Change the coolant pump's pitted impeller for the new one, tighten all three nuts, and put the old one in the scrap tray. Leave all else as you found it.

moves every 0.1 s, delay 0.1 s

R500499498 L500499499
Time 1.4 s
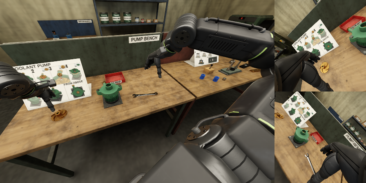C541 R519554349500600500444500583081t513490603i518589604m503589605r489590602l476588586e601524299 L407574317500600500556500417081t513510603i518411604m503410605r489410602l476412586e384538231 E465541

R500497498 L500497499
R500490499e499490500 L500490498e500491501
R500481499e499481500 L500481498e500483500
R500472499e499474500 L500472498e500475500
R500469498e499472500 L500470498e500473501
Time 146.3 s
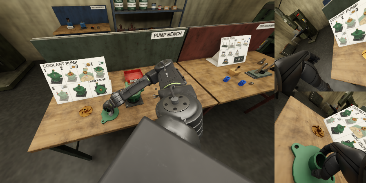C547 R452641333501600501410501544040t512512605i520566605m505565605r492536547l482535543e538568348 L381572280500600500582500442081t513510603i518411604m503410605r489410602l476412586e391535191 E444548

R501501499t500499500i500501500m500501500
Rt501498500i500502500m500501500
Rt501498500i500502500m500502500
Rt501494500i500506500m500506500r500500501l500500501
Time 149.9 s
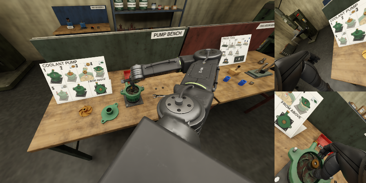C547 R493610364497600501485499599038t512514604i520564605m506564605r492534556l482533550e572549336 L381571280500600500582500442081t513510603i518411604m503410605r489410602l476412586e390535191 E444548

R501502500500520506500
R500502500500517505500
R500501499500513504500
R501500499501511504500e495499504
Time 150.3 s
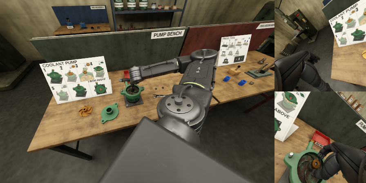C547 R493611365490600502505499600038t512514604i520564605m506564605r492534556l482533550e570550337 L381571280500600500582500442081t513510603i518411604m503410605r489410602l476412586e390535191 E444548

R501500499501510503500e494493504 Le501498500
R502500499500509503500e492489505 Le500499500
R501501499500509503500e491487505 Le500500501
R500500498500509503500e490486506 Le500500500
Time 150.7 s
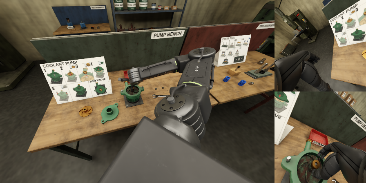C547 R493612365487599503515499599038t512514604i520564605m506564605r492534556l482533550e569549338 L381572280500600500582500442081t513510603i518411604m503410605r489410602l476412586e390535191 E444548

R500501498500510503500e490487506
R500502497500509503500e491491505
R501505498
R501507498500503501500t501504500i500496500m500496500e495501503
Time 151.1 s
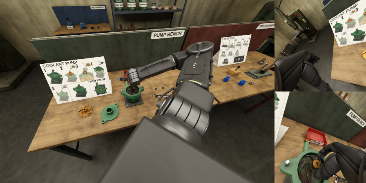C547 R493613365484599505527500596038t512514604i520564605m506564605r492534556l482533550e565544340 L381571280500600500582500442081t513510603i518411604m503410605r489410602l476412586e391534191 E444548

R501506498t501505500
R501504498500499500500i500496500m500495500
R500501499t500504500i500496500m500495500
R500499500500498500500t500503500i500496500m500496500
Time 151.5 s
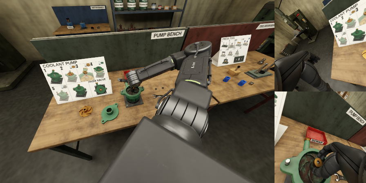C547 R493615365484599505527500596029t513518604i520560605m506560605r492534556l482533550e564544341 L381572280500600500582500442081t513510603i518411604m503410605r489410602l476412586e390535191 E444548

R500499499t500503500i500496500m500495500
Rt500498500i500496500m500495500
R501499499i500496500
Ri500496500m499500500
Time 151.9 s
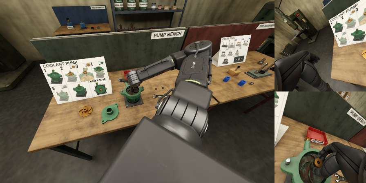C547 R493615365484599504526500597024t513518604i520555605m506554605r492534556l482533550e564544341 L381572280500600500582500442081t513510603i518411604m503410605r489410602l476412586e390535191 E444548

Ri500496500m500501500
Rt500502500i500499500m500499500
Rt501508499i500497499m500495499r500500498l500500499
R500499498500498500500t501514497i499495498m500493497l500500498
R500499499500480498500t501510498i499496498m500495498r500500497l501500498
R499499500500459496500t501510498i499494498m500494498l501500498
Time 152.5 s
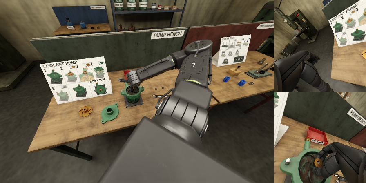C547 R493615365484599504524500597020t513520604i520553605m505553605r492534554l482533549e564543341 L381572280500600500582500442081t513510603i518411604m503410605r489410602l476412586e390535191 E444548

R498499499501443494500r500500498l501500498
R498499499501437493500t500512498r500500498l500500498
R498499498503434493500t500513497i499494499m499494498r500500498l500500498
R498499498504434494500t501515496i499493498m499493497r500500498l500500498
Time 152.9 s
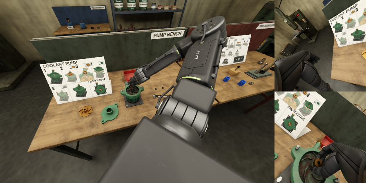C547 R492615365492600496453500588020t513520604i520553605m505552605r492534551l482533546e562523336 L381572280500600500582500442081t513510603i518411604m503410605r489410602l476412586e390535191 E444548

R499499497505434495500r500500498
R499499497506434496500r500500498l500500498
R499499496507433497500r500500498
R500499496507433499500e478499509
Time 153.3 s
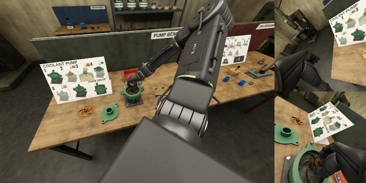C547 R491615365500600499408500539019t514520604i520552605m505552605r492534549l482533545e557515335 L381572280500600500582500442081t513510603i518411604m503410605r489410602l476412586e390535191 E444548

R501499496507433500500e484509512
R502500496507434501500t499515496r499501499l500501499
R502500497507434502500
R502499497506434504500
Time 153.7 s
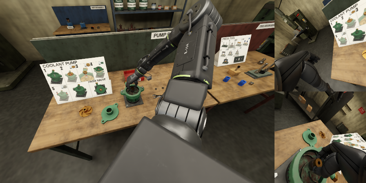C547 R491615364497600507407500462019t513520604i520552605m504552605r492534548l482534544e551516338 L381572280500600500582500442081t513510603i518411604m503410605r489410602l476412586e390535191 E444548

R503499498505434505500
R503499498504437505500r500501499l500501499
R502499499502453504500
R501499499501474503500t499511497i499495499m500495498
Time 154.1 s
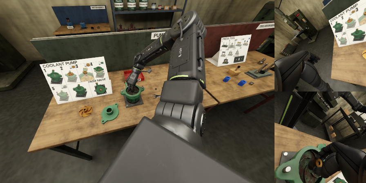C547 R492615363486599507459500409019t513520604i520552605m504552605r491535547l482535543e547523343 L381572280500600500582500442081t513510603i518411604m503410605r489410602l476412586e390535191 E444548

Rt500504499i500498499m500498499l500500501
R500499498t500499500i500501500m500501500r500499501l500499501
R500499498500501500500t500499500m500501500
R499499498500505499500t500498500i500502500m500502500
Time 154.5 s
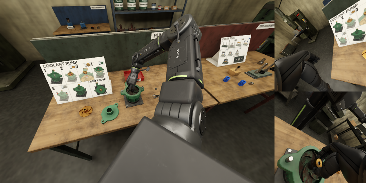C547 R492615363483598505473500404022t513518604i520553605m504553605r491534548l481534543e544526345 L381572280500600500582500442081t513510603i518411604m503410605r489410602l476412586e390535191 E444548

R499499498499522498500t500498500i500503500m500502500e505493496
R498500498498542496500t500495500i500506500m500506500r500500501
R499499498497557495500t500494500i500509500m500510500r500500503l501499503
R499499499496564495500t500496500r500499503
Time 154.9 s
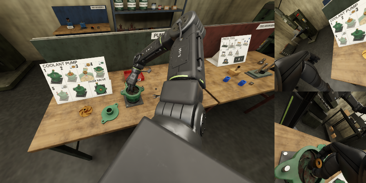C547 R492615363490599508438500421033t513514604i520559605m504559605r492534549l482534544e548522342 L381572280500600500582500442081t513510603i518411604m503410605r489410602l476412586e391535191 E444548

R500499500494566496500t500499500i500505500m501506500r500500505
R500499501493567497500t500501500m501502500r500500504l500500504
R500499501493567499500
R501499501493567500500r500500502l500500503
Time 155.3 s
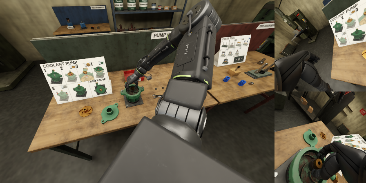C547 R491615364499600505402500478039t513513604i520564605m505565605r492534554l482533548e551517339 L381572280500600500582500442081t513510603i518411604m503410605r489410602l476412586e390535191 E444548

R502499501493567501500
R503499501493566502500r500500501
R503499500494566504500
R503500499495566505500e522527502
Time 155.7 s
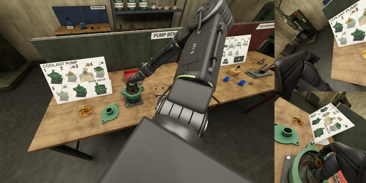C547 R492615365497600497421500562038t513514604i520564605m505565605r492534555l482533550e559516335 L381572280500600500582500442081t513510603i518411604m503410605r489410602l476412586e390535191 E444548

R503499498496566506500
R503499497497566507500
R502499497499566507500
R501499496500564507500t500502500i500499500m500498500e499569519
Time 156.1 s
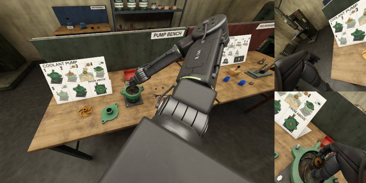C547 R492615365487599498488500599038t513514604i520564605m505565605r492534555l482533550e564530338 L381571280500600500582500442081t513510603i518411604m503410605r489410602l476412586e390535191 E444548

R502499497501547505500t500505500i500496500m500495500e497555514
Rm500495500
R502499499501508501500t500504500i500496500m500495500e496506503
Rt500503500i500496500m500495500 Le499504501
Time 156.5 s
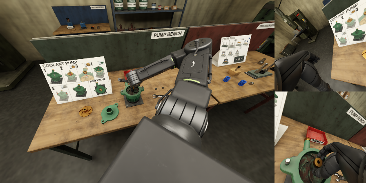C547 R493615365483598505528500596029t513518604i520560605m505559605r492534555l482533550e563542341 L381571280500600500582500442081t513510603i518411604m503410605r489410602l476412586e391534191 E444548

Rt500503500m500495500
R500499499500499500500t500503500i500496500m500495500
Rt500504500i500497500m500495500
Rt500499500i500496500m500495500
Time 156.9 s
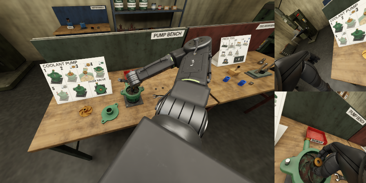C547 R493615365483598505527500596023t513520604i520556605m505555606r492534555l482533550e563541341 L381572280500600500582500442081t513510603i518411604m503410605r489410602l476412586e390536191 E444548

Ri500496500m500500499
Ri500498500m500501499
R499499498500490499500t500508499i499500500m500496499
R498499499500470497500t501512498i499497499m500493498r500500498l500500498
R498498499500450495500l501500498
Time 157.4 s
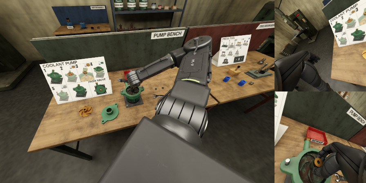C547 R493615365484599504521500598021t513520604i520555605m505554605r492534555l482533550e562536340 L381572280500600500582500442081t513510603i518411604m503410605r489410602l476412586e390536191 E444548

R499498499501439493500i499496499r500500497e492440483
R499497498502435493500t501512497i499496499m499492497l501501498
R498498498503434493500t501513497i499495499m499491497r500500498
R498498497504433494500t500515496i500494498m499491496r500500498l500500498
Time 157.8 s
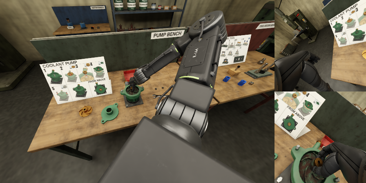C547 R492615365491600497462499593020t513521604i519554605m505553606r492534553l482533548e560521337 L381571280500600500582500442081t513510603i518411604m503410605r489410602l476412586e390536191 E444548

R498498497506433495500r500500498l500500498
R499498496506433497500r500500498
R499498496507434498500i499496499r500500498l500500498
R500498496507434499500e491510510
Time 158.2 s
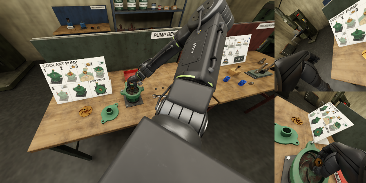C547 R491615365500600500408500539019t513521604i520553605m504552605r492534550l482534545e556514335 L381571280500600500582500442081t513510603i518411604m503410605r489410602l476412586e390536191 E444548

R500499496507434501500e493517513
R501499496507433502500t499516496r500501499l500501499e493523515
R501499496506434503500
R502499497505434504500
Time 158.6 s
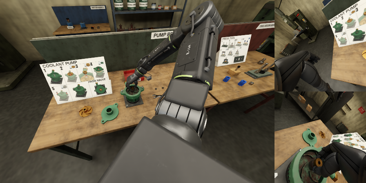C547 R491615364497600507407500462019t514521605i520553605m504552605r492534549l482534544e553519339 L381571280500600500582500442081t513510603i518411604m503410605r489410602l476412586e390536191 E444548

R502499498504434505500
R502499498503443506500t498516496r500501499l500501499
R501499499502463504500
Rt499509498i500498499m500496498
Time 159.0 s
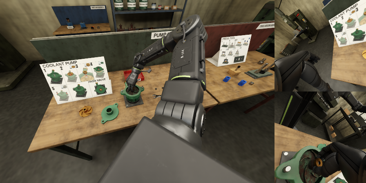C547 R492615363486599507459500409019t513521605i520553605m504552605r492535548l482535543e549527344 L381572280500600500582500442081t513510603i518411604m503410605r489410602l476412586e390536191 E444548

R500498498500496501500t500501500i500499500m500499500r500499501l500499501
Rt500499500i500501500m500501500l500499501
R500499498500502500500t500498500m500501500
R500500498500512499500t500498500i500502500m500502500
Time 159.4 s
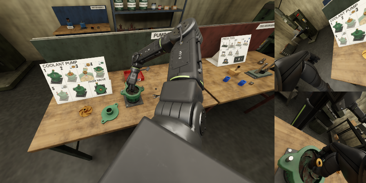C547 R492615363483598505473500404022t514519605i520554605m504553606r492534548l481535543e547528345 L381572280500600500582500442081t513510603i518411604m503410605r489410602l476412586e390536191 E444548

R499499498499532497500t500498500i500503500m500503500e511492494
R498499498497550496500t500493500i500508501m500510500r500500502l501499502
R498498499496562495500t499494500i500508501r500500503l501499503
R498498499494566496500t499497500i500506500m501507500r500499503
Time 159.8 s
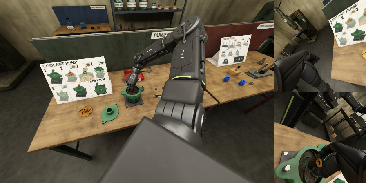C547 R492615363488599508446500416029t514516605i520558605m504557606r492534549l482534544e551526343 L381572280500600500582500442081t513510603i518411604m503410605r489410602l476412586e390536191 E444548

R499498500494567497500r500498503
R500499501493567498500r500499502l500500501
R501499501493567499500t500501500i500501500r500500502l500500501
R502499501493567500500l500500501
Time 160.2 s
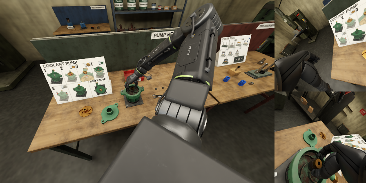C547 R491615364498600506402500478038t513513605i520564605m505564606r492532553l482533547e554518338 L381572280500600500582500442081t513510603i518411604m503410605r489410602l476412586e390536191 E444548

R503499501493567502500r500500501l500500501
R503499500493567503500r500500501l500500501
R503499499494566505500l500500501
R504500498495566505500r500501502l500499502e511520505
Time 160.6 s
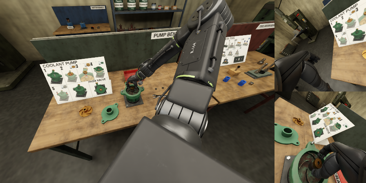C547 R491615365498600497416500554038t513514605i520564605m505564606r492533554l482533548e557514335 L381572280500600500582500442081t513510603i518411604m503410605r489410602l476412586e390536191 E444548

R504499498497566506500e509530510
R503499496498566507500e506542515
R502499496499566507500e505557519
R502499496500556506500t500506500i500495500m500494500e499553518
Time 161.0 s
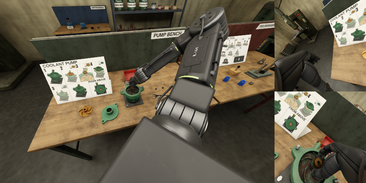C547 R492615365487599499488500599038t513514605i520564605m505564606r492534556l482532550e561527339 L381571280500600500582500442081t513510603i518411604m503410605r489410602l476412586e390536191 E444548

R502499497501536503500e494532513
R502499498501516501500t500506500i500495500m500494500
Rt500505500i500495500m500494500e493495503
R501499499500499501500t500505500i500495500m500494500
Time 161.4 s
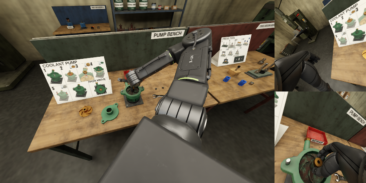C547 R493615364484599505528500596027t513520605i520559605m505558606r492534556l482532550e559534342 L381571280500600500582500442081t513510603i518411604m503410605r489410602l476412586e390535191 E444548

Rt500501500i500495500m500494500
R501499499500499500500i500495500m500499499
Rt500506499i500498500m500498499
Rt500513497i499497499m500495498r500500498l500501499
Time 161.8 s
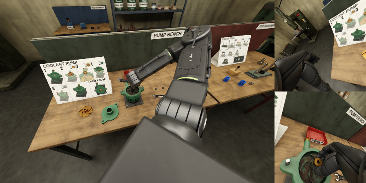C547 R493615365483598505527500596022t513520605i520555606m505554606r492534556l482532550e558532342 L381572280500600500582500442081t513510603i518411604m503410605r489410602l476412586e390536191 E444548

R500499498t501517495i499495498m500493497l501500498
Rt501513496i499496498m500495498r500500497
Ri499495498l501500498
R500499500500497500500m500494498r500500498l501500498
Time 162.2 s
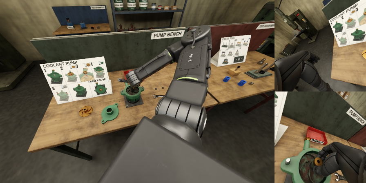C547 R493615364484599505527500596020t513523605i520555605m505554605r492534554l482533548e558533342 L381572280500600500582500442081t513510603i518411604m503410605r489410602l476412586e390536191 E444548

R499499500500480498500r499500498e498478494
R498498501500459496500r499500498l500500498
R498498501501443494500t501514497r500500498l500500498e497453483
R498498500502436493500t502516496i499494499m500493498r500500498
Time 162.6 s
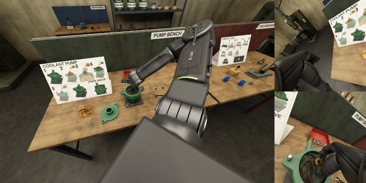C547 R492615365485599501508500600020t512522604i520555605m505554605r492534551l483533546e558527340 L381572280500600500582500442081t513510603i518411604m503410605r489410602l476412586e390536191 E444548

R498498499503434493500t503517495m499493497r500500498l500501498
R498498499504433493500r500501498
R498498498505433494500
R498498497506433495500r500501499l500501499
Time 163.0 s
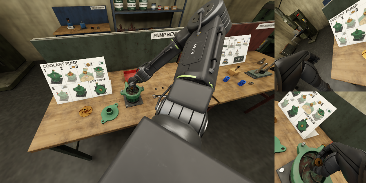C547 R491615365494600496437499578020t512521605i519554605m505553605r492534549l482534544e556515336 L381572280500600500582500442081t513510603i518411604m503410605r489410602l476412586e390536191 E444548

R499499496507433497500
R499499496507433499500e499514508
R500499496507433500500t500517495m501495498r500501499e500521511
R501499496507433501500
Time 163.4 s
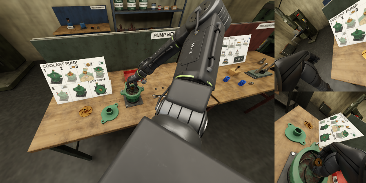C547 R491615364500600502401500511020t514521605i519553605m504552605r492535548l482535543e555515336 L381572280500600500582500442081t513510603i518411604m503410605r489410602l476412586e390536191 E444548

R502499496507433502500
R502499496507433504500
R503499497506433505500
R503499498504435506500e482527516
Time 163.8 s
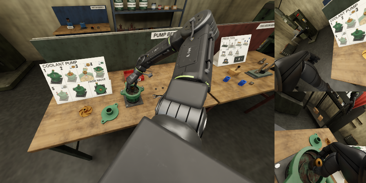C548 R491615363494599508422500438020t513520605i519553605m505552605r492535547l482535543e554524340 L381572280500600500582500442081t513510603i518411604m503410605r489410602l476412586e390536191 E444548

R502499499502452505500
R501499499501473503500t500514497i500497499m500496499r499501500
Rt500505499i500498499m500498499r500501500
R501499498500498500500t500499500i500499500m500500499r500499500
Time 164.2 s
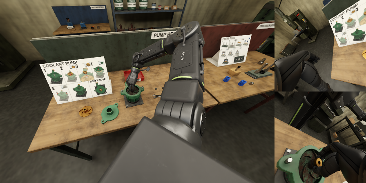C548 R492615363484599505470500404020t514521605i519554605m505553605r492536547l482535543e550531344 L381572280500600500582500442081t513510603i518411604m503410605r489410602l476412586e390536191 E444548

R501500498500501500500t500498500i500501500m500501500r500499500
R500500498500504500500t499498500i499502500m500502500
R499499498499521498500t500498500i499503500m500502500
R498499498498542496500t500495500i500505500m500506500r500500501l500500501
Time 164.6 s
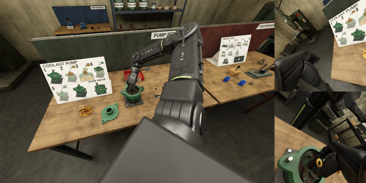C547 R492615363484599505471500404024t514519605i520555605m505555605r492535547l482535543e550531345 L381572280500600500582500442081t513510603i518411604m503410605r489410602l476412586e390536191 E444548

R498498498497558495500t499494500i501508500m500509500r500500503l500500502e516479487
R498498498495564495500t499496500r500499503l500499502
R499498500494566496500t499499500r500499506l500498505
R500499501493567497500i500502500m500502500r500499504
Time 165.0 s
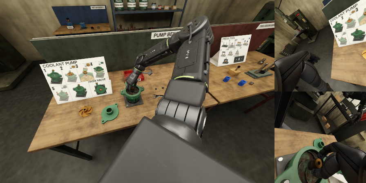C547 R491615363494600508419500442038t513513605i520563605m505563605r492534550l482534545e555523340 L381571280500600500582500442081t513510603i518411604m503410605r489410602l476412586e390536191 E444548

R501499502493567499500r500500504l500500503
R502499501493567500500r500500502l501500501
R502499501493567501500l501500501
R503499500494567502500
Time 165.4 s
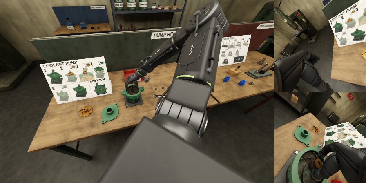C547 R491615364500600502400500507038t513514605i520564605m505565605r492534555l482533549e556516336 L381572280500600500582500442081t513510603i518411604m503410605r489410602l476412586e390536191 E444548

R503499500494566504500l500500501
R503499499495566505500e500505503
R503499498496566506500
R503500497497566506500e499524513
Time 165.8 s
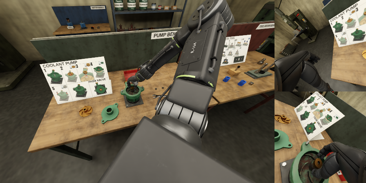C547 R492615365494600496435500576038t513514605i520564605m505565605r492534555l482533550e556514335 L381572280500600500582500442081t513510603i518411604m503410605r489410602l476412586e390536191 E444548

R503500497498566507500
R504500496500564506500t500503500i500499500m500498500e496543520
R503499496500547504500t500506500i500496500m500495500e494533516
R502499497501525502500e494518510
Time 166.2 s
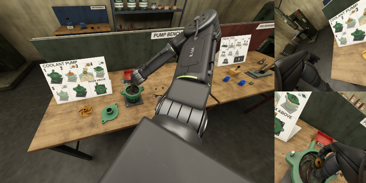C547 R492615365485599501507500600038t513514605i520564605m505564605r492534555l482533550e557524340 L381571280500600500582500442081t513510603i518411604m503410605r489410602l476412586e390536191 E444548

R500499498501508501500t500505500i500496500m500495500
R500499499501500501500t500505500i500496500m500495500
Rt500505499i500496500m500495500
Rt500500499i500496500m500495500
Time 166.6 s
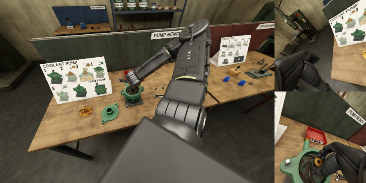C547 R493615365483598505528500596026t513520605i520559605m505558605r492534555l482533550e555529342 L381572280500600500582500442081t513510603i518411604m503410605r489410602l476412586e390536191 E444548

Ri500496500m500495500
Ri500496500m500499500
Ri500496500
Ri500496500
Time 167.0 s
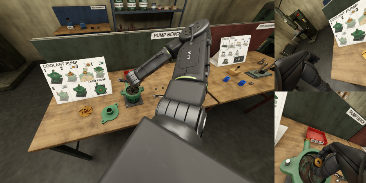C547 R493615365483598505527500596023t512519604i520554605m505554606r492534555l482533550e555529342 L381572280500600500582500442081t513510603i518411604m503410605r489410602l476412586e390536191 E444548

R500499498500490499500t501505500i500499500m500496499
R499499499500470496500t501510498i499497499m500494498r500500498l500500498e501476491
R498498500500450494500l501500498
R498497500501439493500t500510498i499496498m500494498r500500497e499461482
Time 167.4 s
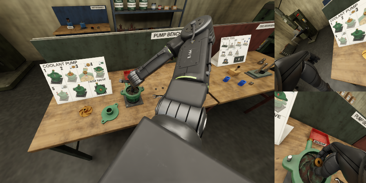C547 R492615365485599502508499600021t513520604i520554605m505553605r492534554l482533549e556526341 L381572280500600500582500442081t513510603i518411604m503410605r489410602l476412586e390536191 E444548

R498497499502435493500t501511498i499495499l501500498
R498498499503434493500t501513497i500495498m499493497r500500498
R499498498504433494500t501515496r500500498l500500498
R499498497506433495500r500500498l500500498
